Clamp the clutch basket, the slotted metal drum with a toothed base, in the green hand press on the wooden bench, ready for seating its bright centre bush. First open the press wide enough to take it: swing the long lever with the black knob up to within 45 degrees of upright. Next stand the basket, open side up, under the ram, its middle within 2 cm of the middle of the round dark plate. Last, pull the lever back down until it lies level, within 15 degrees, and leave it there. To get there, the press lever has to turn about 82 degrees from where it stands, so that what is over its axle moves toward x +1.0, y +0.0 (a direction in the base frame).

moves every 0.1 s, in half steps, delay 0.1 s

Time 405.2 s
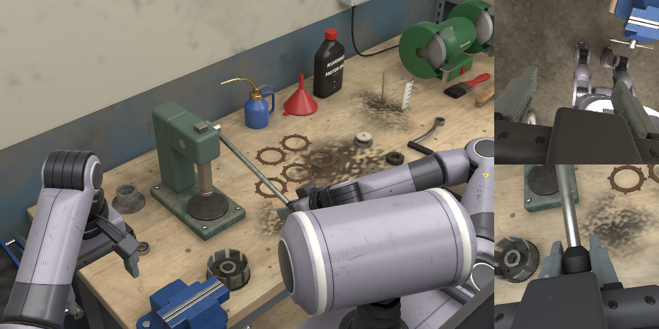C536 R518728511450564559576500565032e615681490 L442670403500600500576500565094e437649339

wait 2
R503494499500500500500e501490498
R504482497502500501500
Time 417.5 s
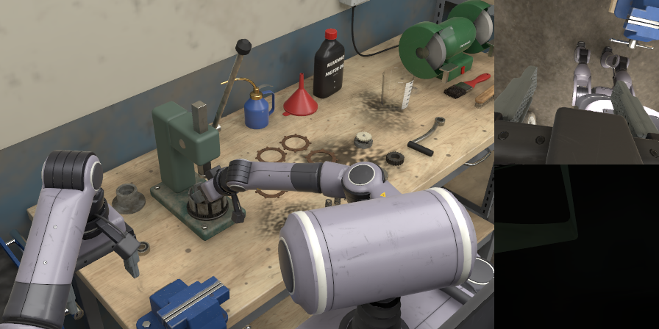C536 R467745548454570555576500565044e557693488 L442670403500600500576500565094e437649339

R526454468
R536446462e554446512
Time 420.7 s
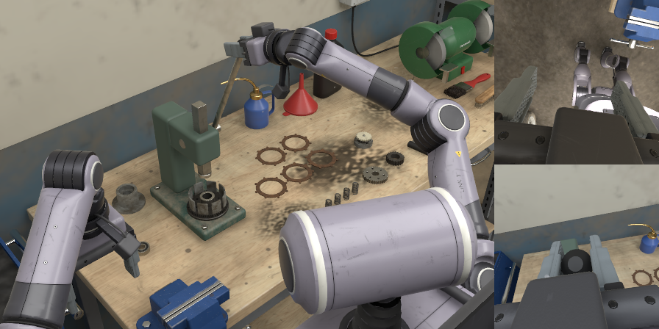C536 R491639543439531573576500564033e586654483 L442670403500600500576500565094e437649339

hold
hold
R503504493498498499500
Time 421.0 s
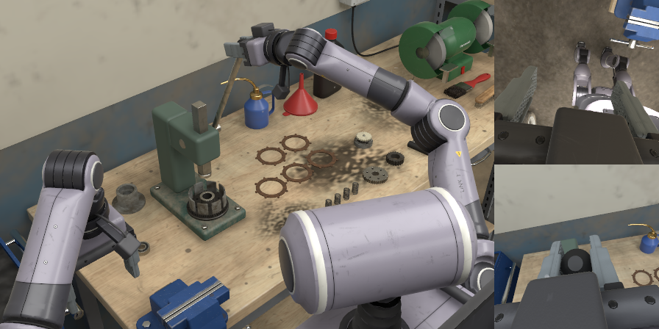C536 R491639543439531573577500564033e586654483 L442670403500600500576500565094e437649339

R511510485
R524520472495500496500e535496497
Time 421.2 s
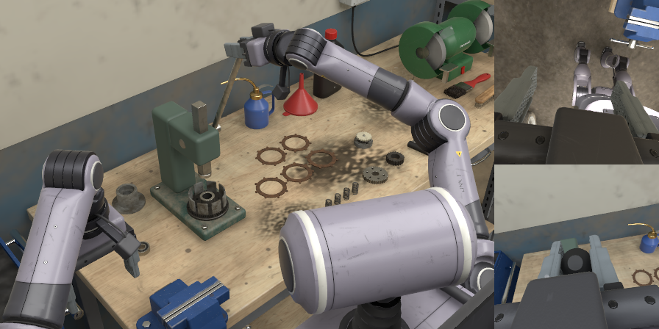C536 R491639542439531573576500565032e587654483 L442670403500600500576500565094e437649339

R535530459492500494500
R544544448491500491500
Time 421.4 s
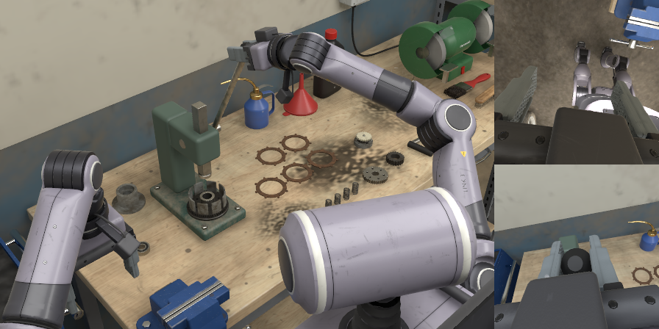C536 R492640541438531572576500565032e591654483 L442670403500600500576500565094e437649339

R551556440491500491500
R553568439491500491500
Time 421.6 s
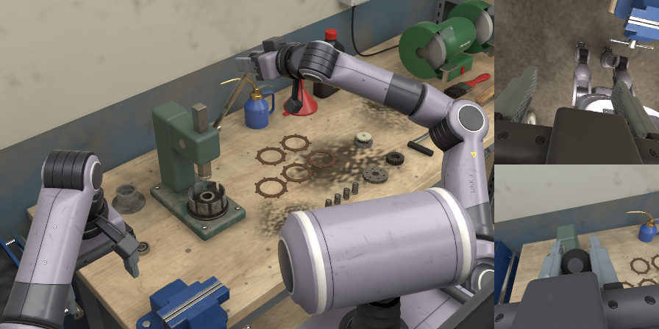C536 R498646534439535571576500565032e597654483 L442670403500600500576500565094e437649339

R549576443491500491500
R543584447490500493500
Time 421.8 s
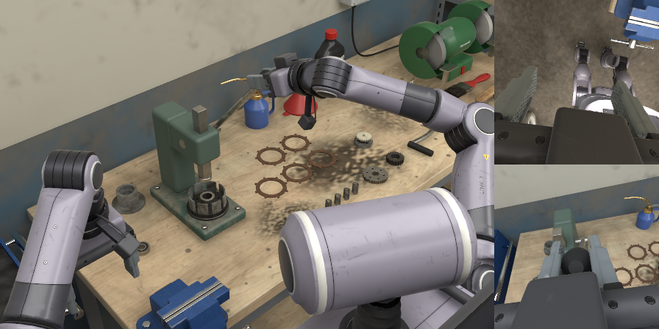C536 R504653527440539570576500565032e604657483 L442670403500600500576500565094e437649339

R537588454489498490500
R533590458489498490500e535524501
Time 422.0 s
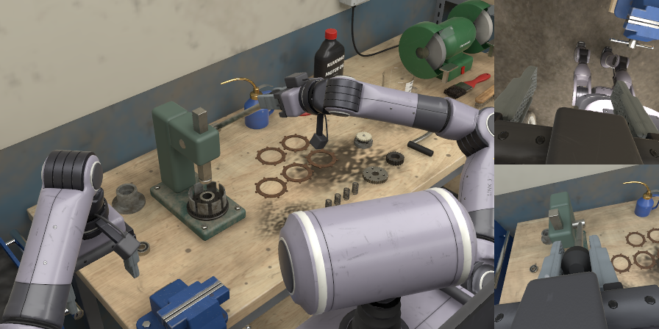C536 R509662521441542569576500564032e610660484 L442670403500600500576500565094e437649339

R530594461489500490500e530522501
R524594467488500492500e523526502
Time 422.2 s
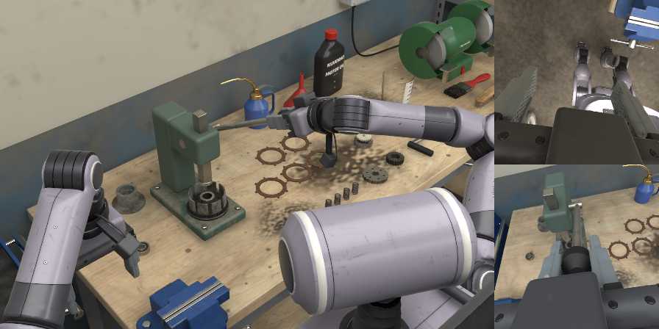C536 R513671516443546568576499565032e615663484 L442670403500600500576500565094e437649339

R520594472491500491500
R514596480491500491500
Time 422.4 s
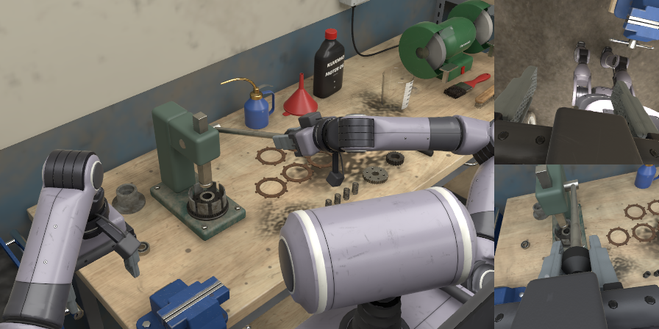C536 R516682513444550566576500565032e617666484 L442670403500600500576500565094e437649339

R509598486491500491500
R503586495490500493500
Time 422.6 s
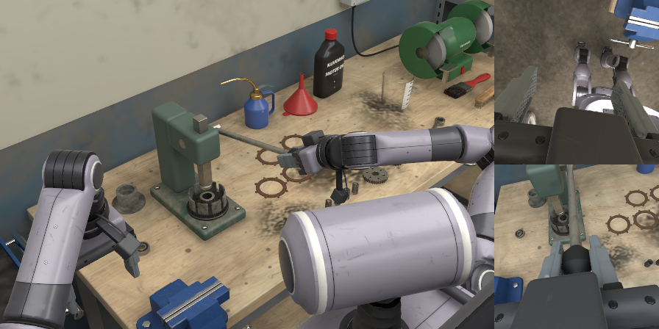C536 R518692510445553565576500565031e619670485 L442670403500600500576500565094e437649339

R500574500492498494540
R498554504494500495540
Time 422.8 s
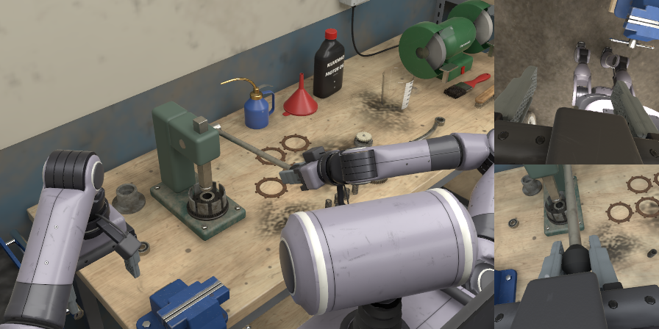C536 R519701509446556563576500565032e619673486 L442670402500600500576500565094e437649339

R497534507495500496540e495500502
R497516505497500496540
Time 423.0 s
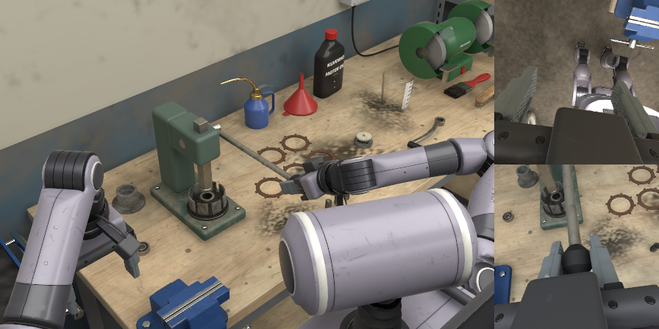C536 R519706509447557562576500565033e619675487 L442670402500600500576500565094e437649339

R500502500498500499522
hold
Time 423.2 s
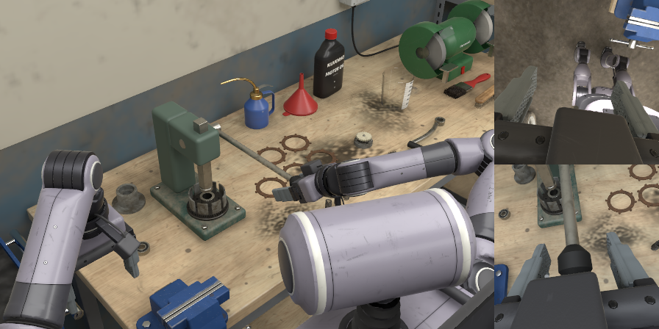C536 R519710510448559562576500565072e619674487 L442671403500600500576500565094e437649339

hold
hold
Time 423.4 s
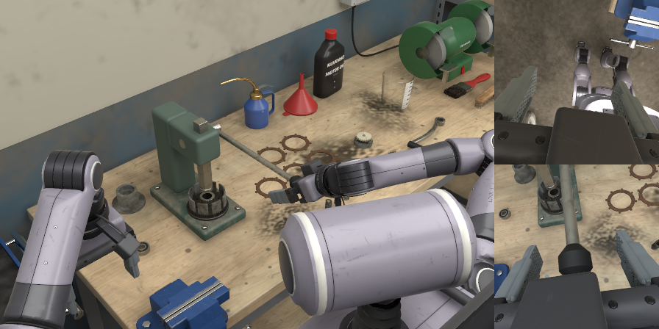C536 R519710510448559561576500565094e619674487 L442670403500600500576500565094e437649339

hold
R504492497
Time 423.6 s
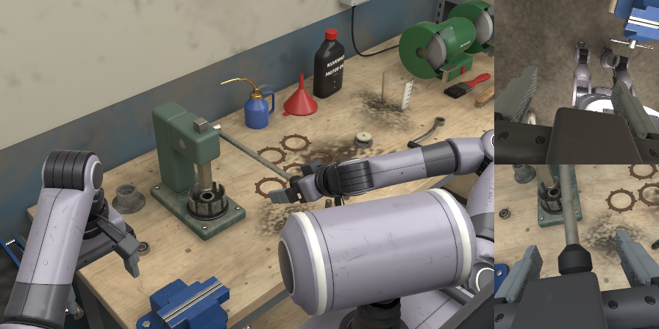C536 R519710510448559561576500565094e619674487 L442670403500600500576500565094e437649339

R508484493
R514470484
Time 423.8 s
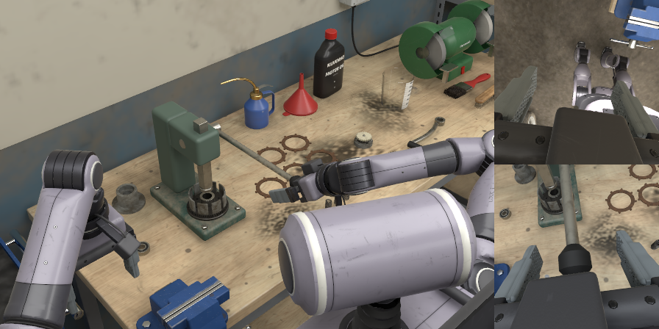C536 R519708509448559561576500565094e619674487 L442670403500600500576500565094e437649339

R520458476
R525442470502500501500
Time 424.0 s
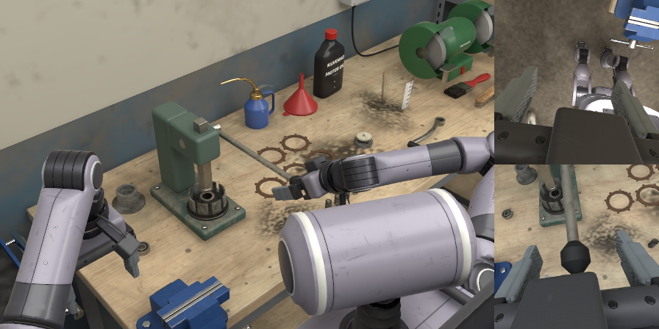C536 R521705507448559561576500565094e620674486 L442670403500600500576500565094e437649339

R531432468
R527434471
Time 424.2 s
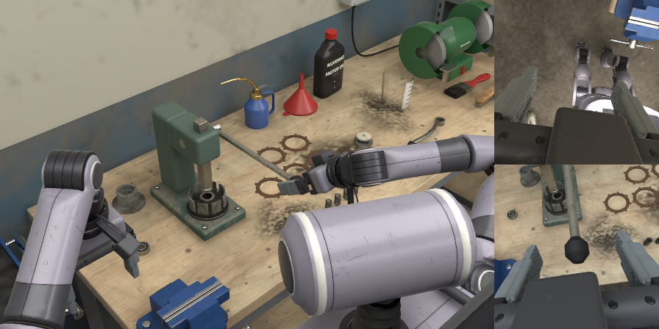C536 R524698504448559562576500565094e623673484 L442670403500600500576500565094e437649339

R520446476
R512464484
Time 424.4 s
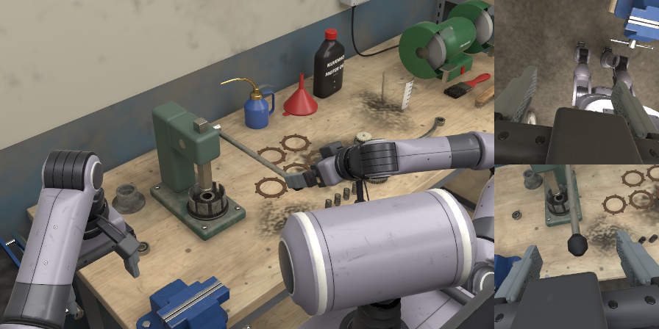C536 R527691501447559562576500565094e625672483 L442670403500600500576500565094e437649339

R507480490
R504492495
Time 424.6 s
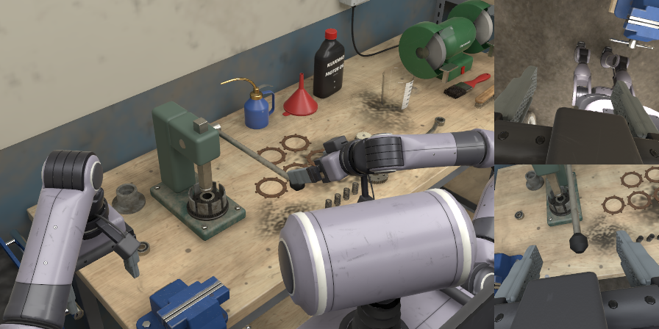C536 R528687499448559562576500565094e626670482 L442670403500600500576500565094e437649339

hold
hold
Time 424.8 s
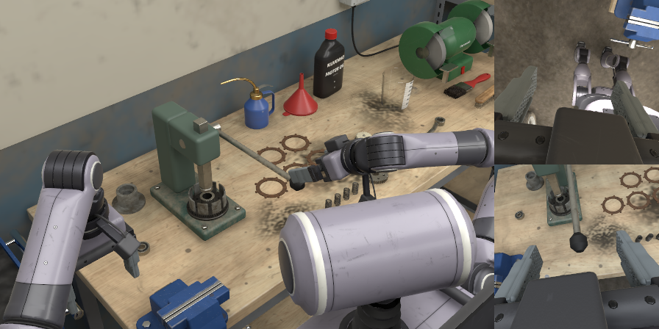C536 R529687498448559562576500565094e626670481 L442670403500600500576500565094e437649339

hold
hold
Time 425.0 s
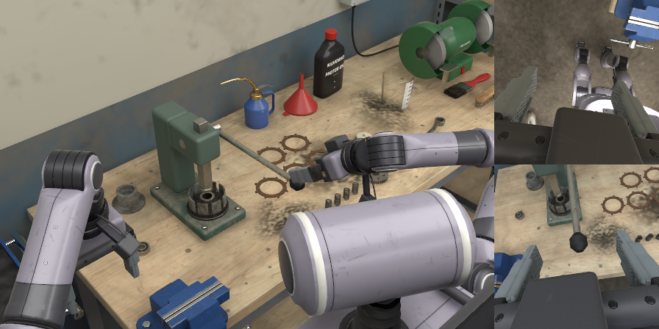C536 R529687498448559562576500565094e626670481 L442670403500600500576500565094e437649339

hold
hold
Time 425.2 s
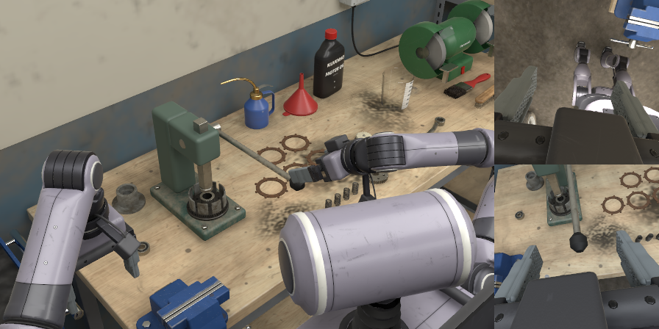C536 R529687498448559562576500565094e626670481 L442670403500600500576500565094e437649339

hold
hold
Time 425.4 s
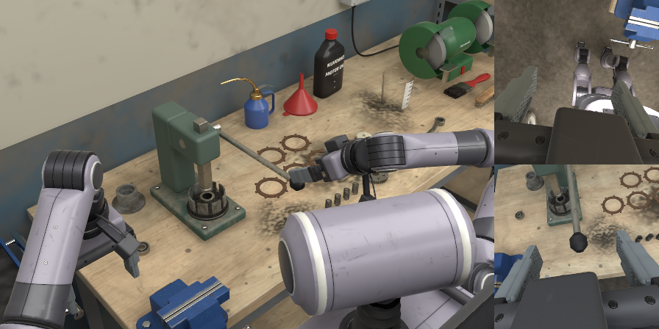C536 R529687499448559562576500565094e626670481 L442670403500600500576500565094e437649339

done
